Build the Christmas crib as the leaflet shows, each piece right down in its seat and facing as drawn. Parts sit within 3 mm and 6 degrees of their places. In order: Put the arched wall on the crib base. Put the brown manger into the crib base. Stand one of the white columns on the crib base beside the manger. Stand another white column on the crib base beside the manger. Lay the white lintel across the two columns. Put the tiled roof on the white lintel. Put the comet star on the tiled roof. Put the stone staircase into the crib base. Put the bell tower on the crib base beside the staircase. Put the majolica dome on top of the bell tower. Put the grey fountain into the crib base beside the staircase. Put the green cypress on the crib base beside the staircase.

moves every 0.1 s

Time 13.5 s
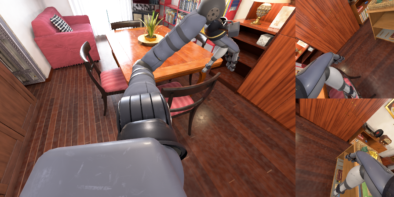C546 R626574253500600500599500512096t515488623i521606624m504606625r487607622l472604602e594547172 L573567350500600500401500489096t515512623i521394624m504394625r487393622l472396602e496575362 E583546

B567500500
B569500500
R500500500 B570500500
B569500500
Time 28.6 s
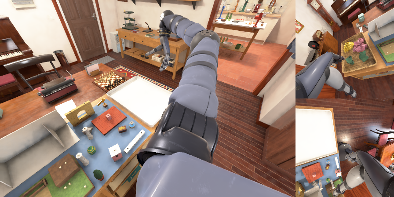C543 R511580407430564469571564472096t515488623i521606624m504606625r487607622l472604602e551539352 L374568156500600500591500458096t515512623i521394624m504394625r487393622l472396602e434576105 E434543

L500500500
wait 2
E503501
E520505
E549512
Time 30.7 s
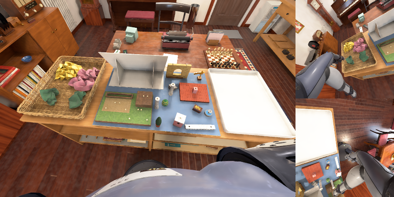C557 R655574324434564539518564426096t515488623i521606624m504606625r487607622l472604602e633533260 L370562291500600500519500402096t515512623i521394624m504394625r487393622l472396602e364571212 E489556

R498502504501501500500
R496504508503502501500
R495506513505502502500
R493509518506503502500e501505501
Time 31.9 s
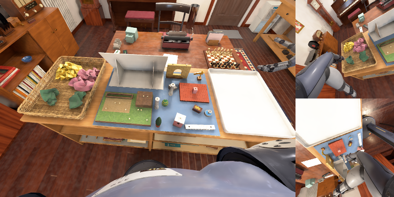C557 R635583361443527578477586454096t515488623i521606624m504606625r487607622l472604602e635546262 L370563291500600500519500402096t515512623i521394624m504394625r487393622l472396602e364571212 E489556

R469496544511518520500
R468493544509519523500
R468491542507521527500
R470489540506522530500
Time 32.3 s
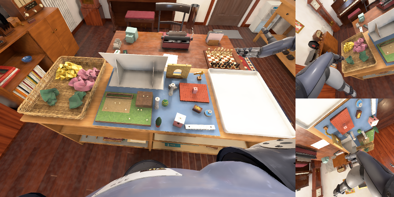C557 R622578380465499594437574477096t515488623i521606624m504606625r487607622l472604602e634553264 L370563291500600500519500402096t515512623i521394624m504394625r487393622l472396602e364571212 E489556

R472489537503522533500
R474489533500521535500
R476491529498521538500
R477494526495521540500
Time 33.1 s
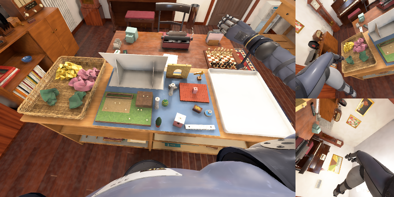C557 R606577402527516595409473531096t515488623i521606624m504606625r487607622l472604602e630571271 L370563291500600500519500402096t515512623i521394624m504394625r487393622l472396602e364571212 E489556

R489510506486518536500
R493510502485518533500
R495511498485517530500e495509506
R494513494484516527500
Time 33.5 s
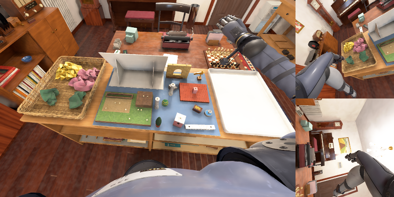C557 R603583402534551579442446561096t515488623i521606624m504606625r487607622l472604602e628575274 L370562291500600500519500402096t515512623i521394624m504394625r487393622l472396602e364571212 E489556

R492516490483515525500
R490516487483514523500
R487518484482513521500
R485517481482512519500
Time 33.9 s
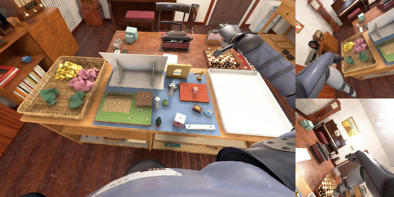C557 R597591395526579555475450583096t515488623i521606624m504606625r487607622l472604602e626577276 L370562291500600500519500402096t515512623i521394624m504394625r487393622l472396602e364571212 E489556

R483516478482510516500e495506506
R483515477482509514500
R483513476483508513500
R483511476484507511500
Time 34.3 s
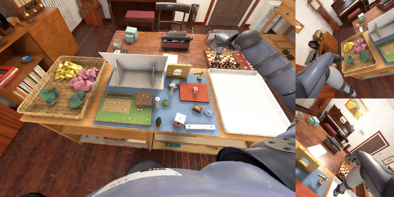C557 R589598384512595530496470595096t515488623i521606624m504606625r487607622l472604602e624579278 L370562291500600500519500402096t515512623i521394624m504394625r487393622l472396602e364571212 E489556

R484510476485506509500
R486508478486505507500
R488506480488504506500
R489505482489503505500e497504503
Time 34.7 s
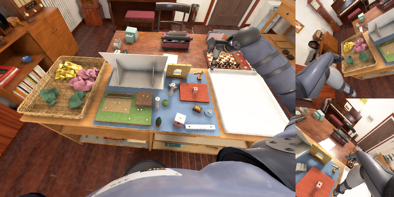C557 R583601374504599510505489599096t515488623i521606624m504606625r487607622l472604602e623580280 L370562291500600500519500402096t515512623i521394624m504394625r487393622l472396602e364571212 E489556

R491504484491502503500
R493502487493502502500
R495502491495501502500
R497501494497500501500
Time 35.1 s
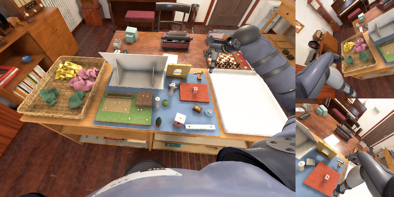C557 R580602368500600501508499600096t515488623i521606624m504606625r487607622l472604602e622581280 L370562291500600500519500402096t515512623i521394624m504394625r487393622l472396602e364571212 E489556

R499500497498500500500
hold
hold
hold
Rr500498500
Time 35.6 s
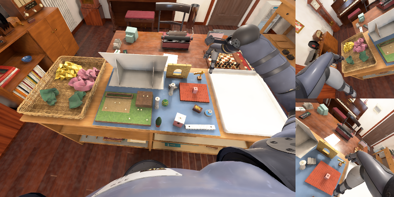C557 R580602368500600500508500600096t515488623i521606624m504606625r487607622l472604602e622580281 L370562291500600500519500402096t515512623i521394624m504394625r487393622l472396602e364571212 E489556

Ri501500500m501500500r500475500l501490505
Ri502500500m502500500r501445484l504460505
Ri502500500r502442459l507438483
Rr502464447l506450456
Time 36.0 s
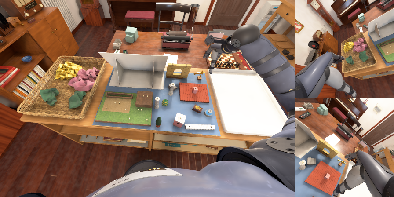C557 R580602368500600500508500600096t515488623i523606624m506606625r489544592l478548597e622580281 L370562291500600500519500402096t515512623i521394624m504394625r487393622l472396602e364571212 E489556

Rl503478457
Rl500498478
Rr500500496l501500494
R499501503500500501500t500505501i500492501m500495500l500500496
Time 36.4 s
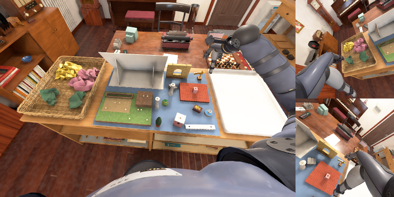C557 R580602368500600500508500600096t515488623i523605624m506606625r490540566l479538563e622580281 L370562291500600500519500402096t515512623i521394624m504394625r487393622l472396602e364571212 E489556

R493507516500500503500t500512501i500485501m500488500
R486512529501501505500t500512501i501486500m500488500
R483514535501501506500t500513500i501489500m500488500
R484514535501500506500t500512500i500489500m500488500
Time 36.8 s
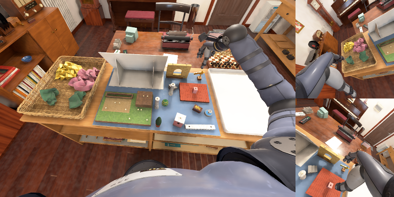C557 R574607380493600500508500600070t515504624i524587625m506591625r490540566l478539560e615586288 L370562291500600500519500402096t515512623i521394624m504394625r487393622l472396602e364571212 E489556

R484514534501500506500t500512500i500494500m500488500
R485514533501501506500t500505500i500495500m500495500
R485514533501501506500t500504500m501496500
R485515534501501506500t500507500i500495500m500497500r500500499l501501499
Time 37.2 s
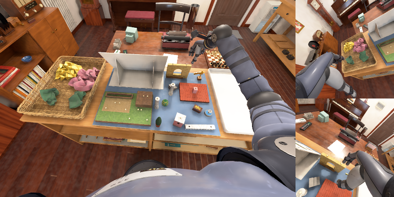C557 R567613395483599501509501600054t515512624i524580625m506582625r490540566l478539560e603590298 L370562291500600500519500402096t515512623i521394624m504394625r487393622l472396602e364571212 E489556

R486519533501501505500t500502500i500499500m500498500r501500500
R488523530501500504500t500507499i500496499m500496499r500500499
R491527527501500504500t500498500i500502500m501500500r500500501
R493530524501500503500t500497500m500501500
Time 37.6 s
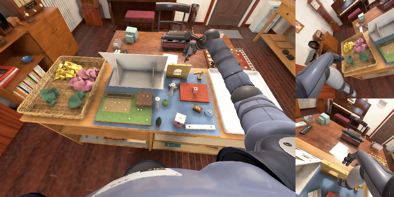C557 R562624408477597501509501600048t515516624i524579625m507579625r490540566l479539559e592591305 L370562291500600500519500402096t515512623i521394624m504394625r487393622l472396602e364571212 E489556

R494532523501501503500
R494529521
R496518513501500501500
hold
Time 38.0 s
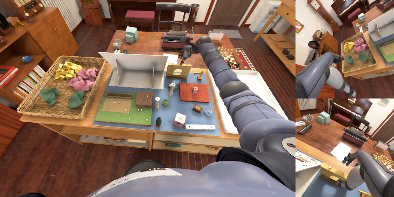C557 R560634415474597501509501600052t515514624i524580625m506580625r490540566l479539559e583591310 L370562291500600500519500402096t515512623i521394624m504394625r487393622l472396602e365571212 E489556

hold
hold
hold
hold
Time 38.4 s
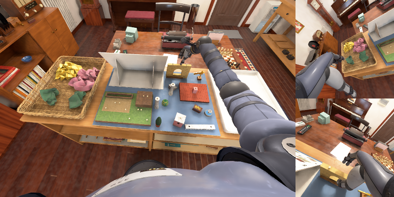C557 R560633415474597502509500600052t515514624i524580625m506580625r490540566l479539559e582591310 L370562291500600500519500402096t515512623i521394624m504394625r487393622l472396602e364571212 E489556

hold
hold
hold
hold
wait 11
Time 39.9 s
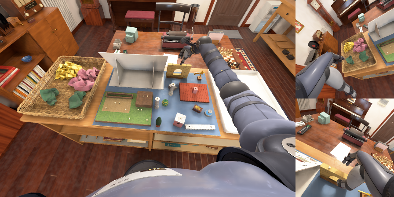C557 R560633415474597502509500600052t515514624i524580625m506580625r490540566l479539559e583591310 L370562291500600500519500402096t515512623i521394624m504394625r487393622l472396602e364571212 E489556

R500509500t500505500i500495500m500495500
R501518500
R501523500t500505500i500495500m500495500
R500522500t500503500i500498500m500499500
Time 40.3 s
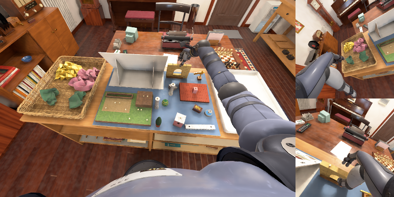C557 R560640415474597502509500600043t515518624i524576625m506576625r490540566l479539559e581592310 L370562291500600500519500402096t515512623i521394624m504394625r487393622l472396602e364571212 E489556

R500522500t501514498i499493499m500494499r500500498l500500498
R500520500t500503500i500498500m500498500r500500499l500499500
R500512500t500511498i499493499m500493499r500500498l500500499
Rt499494501i500502501m500502501r500500501l500500501
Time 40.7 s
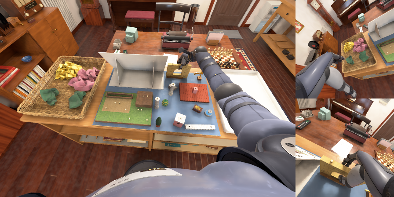C557 R560648415474597502509500600030t516526624i523571625m506571625r490540565l479539559e578593310 L370562291500600500519500402096t515512623i521394624m504394625r487393622l472396602e364571212 E489556

R500500500
R500500500
Rm500501500
Rt500505500i500494500m500495500
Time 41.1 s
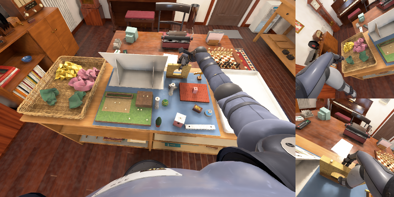C557 R560648415474597502509500600038t515521624i523573626m506573626r490540566l478539559e578593310 L370562291500600500519500402096t515512623i521394624m504394625r487393622l472396602e364571212 E489556

hold
Rt500505500i500493500m500495500
Rt500505500i500493500m500494500
Rt500504500i500493500m500494500
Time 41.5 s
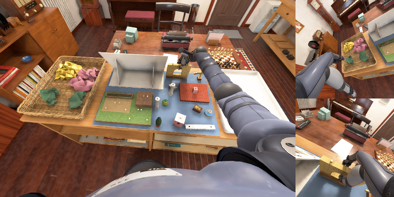C557 R560648415474597502509500600022t515528624i523563626m506566626r490540566l478539559e578593310 L370562291500600500519500402096t515512623i521394624m504394625r487393622l472396602e364571212 E489556

Rt500504500i500493499m500494500
Rt500504500i500493499m500494500
Rt500499500i500498500m500494500
Rm500494500
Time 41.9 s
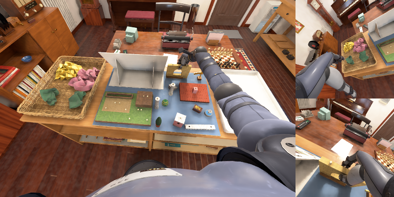C557 R560648415474597502509500600016t515528625i524559626m506559626r490540566l478539559e578593310 L370562291500600500519500402096t515512623i521394624m504394625r487393622l472396602e364571212 E489556

Rt501508498i499496498m500497498
Rt502523493i498490496m500493496r500500498l501500498
Rt504534487i498485494m499488493r500500497
Rt504535485i497483493m499485492r500500497l501500497
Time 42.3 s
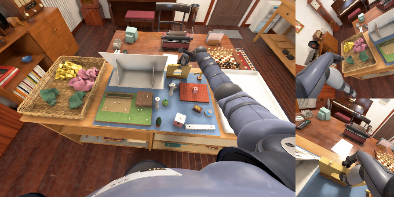C557 R560648415474597502509500600012t515531624i524558625m506558625r490540564l479539558e578593310 L370562291500600500519500402096t515512623i521394624m504394625r487393622l472396602e364571212 E489556

R500498500i497482493r500500497
R500489499r500500497l501500498
R501478499r500500497l500500498
R502472498r500500497l500500498
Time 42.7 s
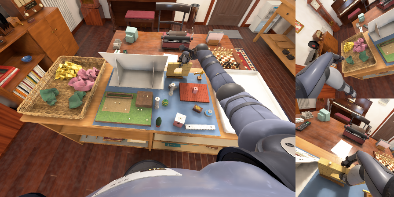C557 R560642415475597502509500600012t515531624i526557625m507559625r490540560l479539555e580593310 L370562291500600500519500402096t515512623i521394624m504394625r487393622l472396602e364571212 E489556

R501471498
R501472497r500501497l500501498
R502472497
R502473496
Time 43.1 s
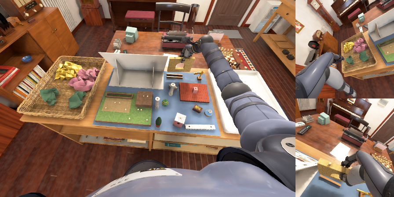C557 R561630413475597502509500600012t515531624i526557625m507559625r490541557l479540552e584591309 L370562291500600500519500402096t515512623i521394624m504394625r487393622l472396602e364571212 E489556

R502473494t505534485r500501499l500501499
R501475489
R501477486e517498493
R500480483t506534485i494483492r499501499l500501499
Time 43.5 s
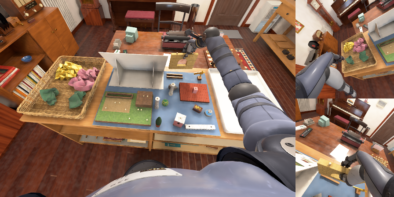C557 R561619409475597502509500600012t515531624i526557625m507559625r490542557l478541552e590590307 L370562291500600500519500402096t515512623i521394624m504394625r487393622l472396602e364570212 E489556

R501481480
R501482479
R501483481
R500489488
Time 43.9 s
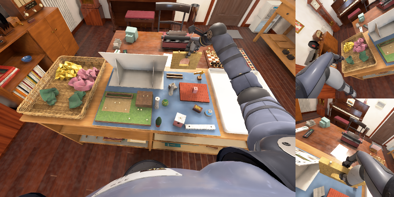C557 R561612400475597503509500600012t515531624i523558626m507558625r490542556l478542551e597590303 L370562291500600500519500402096t515512623i521394624m504394625r487393622l472396602e364570212 E489556

hold
hold
hold
hold
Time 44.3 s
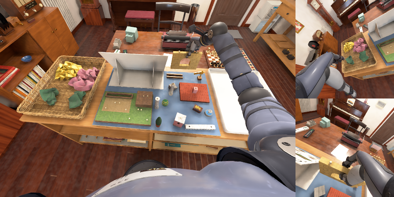C557 R561612400474597502509500600012t515531624i523558626m507558625r490542556l478542551e597590302 L370562291500600500519500402096t515512623i521394624m504394625r487393622l472396602e364570212 E489556

hold
hold
R500499500
hold
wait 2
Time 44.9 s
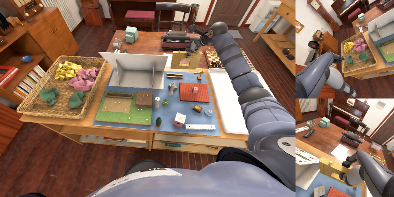C557 R561611400474597502509500600012t515531624i523558626m507558625r490542556l478542551e597590302 L370562291500600500519500402096t515512623i521394624m504394625r487393622l472396602e364570212 E489556

R497499481
R494499462500501501500
R493500453
R493500453499500501500
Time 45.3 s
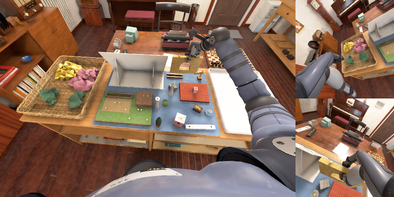C557 R559611387474596503510500599012t515531624i523558626m507558625r490542556l478542551e604594294 L370562291500600500519500402096t515512623i521394624m504394625r487393622l472396602e364570212 E489556

R491500454
R488500456498500501500
R482500459
R476500464
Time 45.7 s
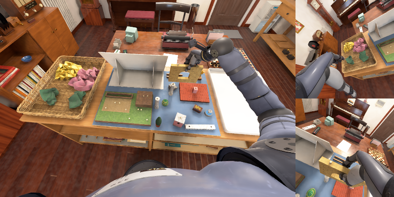C557 R553611369473596502510501599012t515531624i523558626m507558625r490542556l478542551e611595284 L370562291500600500519500402096t515512623i521394624m504394625r487393622l472396602e364570212 E489556

R468501472499500501500
R461501480
R456501490499500500500
R454501497
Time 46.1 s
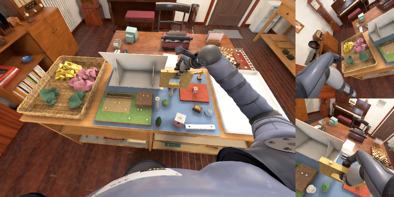C557 R537612360472596501511502599012t515531624i523558626m507558625r490542556l478542551e604600287 L370562291500600500519500402096t515512623i521394624m504394625r487393622l472396602e364570212 E489556

R454501500
R455501500
R455501499
R455501499e465504517
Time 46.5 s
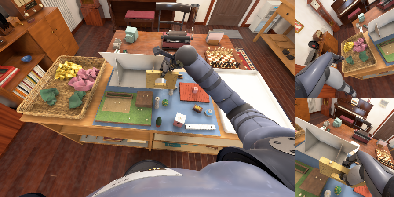C557 R518613360472596501511502599012t515531624i523558626m507558625r490542556l478542551e589605296 L370562291500600500519500402096t515512623i521394624m504394625r487393622l472396602e364570212 E489556

R455501500
R456502501
R456504501
R456505501
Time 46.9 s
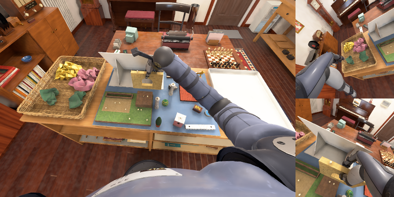C557 R498614360472596500510502599012t515531624i523558626m507558625r490542556l478542551e573606302 L370562291500600500519500402096t515512623i521394624m504394625r487393622l472396602e364570212 E489556

R456507501
R456508502
R457509503e466497506
R457510504
